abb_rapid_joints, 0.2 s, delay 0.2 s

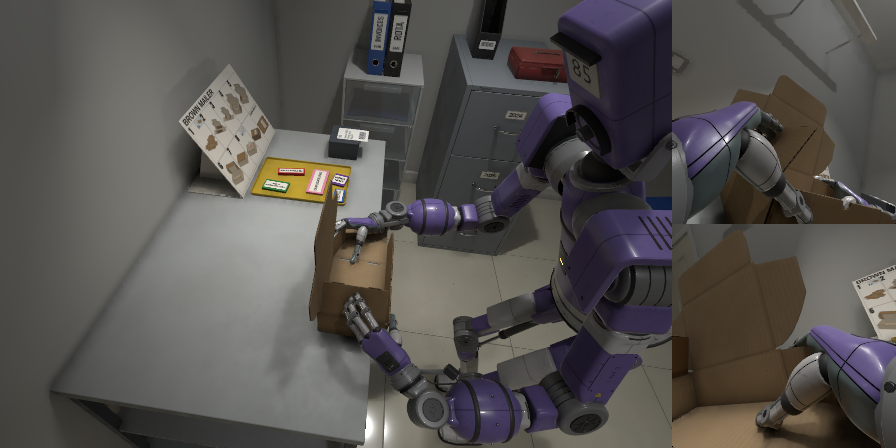R joints 31 13 -8 88 104 -31 -41, 556 -68 33, 36 85 -38, 84 -12 54, 82, tips 22 3 126, 21 99 126, 4 100 125, -13 100 122. L joints 19 15 11 98 124 -56 -47, 457 148 101, 26 -96 -14, -75 -11 -65, 96, tips 16 15 122, 21 -108 123, 4 -107 125, -13 -107 122. Torso joints 422. Base. Camera 519 595 805, 6 -70 -71, -99 -12 4
T_ROB_R: MoveAbsJ [31.1,12.8,-7.6,88.3,104.0,-30.5,-41.1], vmax, fine, tool0;
T_ROB_R: g_MoveTo 81.8;
T_ROB_R: Set_thumb [22.4,2.6,126.1];
T_ROB_R: Set_index [20.9,99.1,125.6];
T_ROB_R: Set_middle [4.1,99.8,125.1];
T_ROB_R: Set_ring [-12.6,99.9,122.0];
T_ROB_L: MoveAbsJ [19.0,14.7,10.7,97.9,123.7,-55.7,-47.3], vmax, fine, tool0;
T_ROB_L: g_MoveTo 96.0;
T_ROB_L: Set_thumb [15.5,14.6,122.2];
T_ROB_L: Set_index [21.1,-107.6,123.4];
T_ROB_L: Set_middle [3.9,-106.8,125.1];
T_ROB_L: Set_ring [-12.6,-106.7,121.8];
Set_torso [422.1];
Set_base [0.0,0.0,0.0];

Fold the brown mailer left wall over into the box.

T_ROB_R: MoveAbsJ [30.9,11.4,-6.5,86.0,104.9,-32.2,-46.3], vmax, fine, tool0;
T_ROB_R: g_MoveTo 95.8;
T_ROB_R: Set_thumb [-8.8,-15.9,115.0];
T_ROB_R: Set_index [21.2,98.7,124.8];
T_ROB_R: Set_middle [4.1,100.0,125.0];
T_ROB_R: Set_ring [-12.5,100.1,121.9];
T_ROB_L: MoveAbsJ [18.7,20.1,7.1,103.0,116.0,-50.0,-41.1], vmax, fine, tool0;
T_ROB_L: Set_thumb [14.5,9.6,123.2];
T_ROB_L: Set_index [20.7,-107.0,123.5];
T_ROB_L: Set_middle [3.6,-106.2,125.5];
T_ROB_L: Set_ring [-12.6,-106.9,121.7];
Set_base [0.1,0.1,0.0];
